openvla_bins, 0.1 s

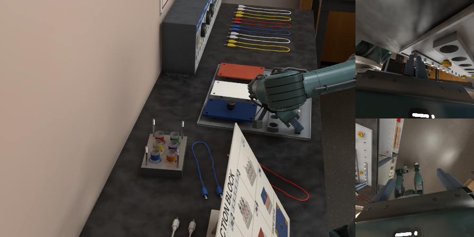R 771 -371 1701, -2 85 52, 94 -17 31, 110. L 367 23 1614, 63 54 56, -30 -50 81, 7. Base. Camera 889, 2 -85 -52

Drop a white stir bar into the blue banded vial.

128 128 128 128 128 128 255 128 126 127 128 128 128 14 128 128 128
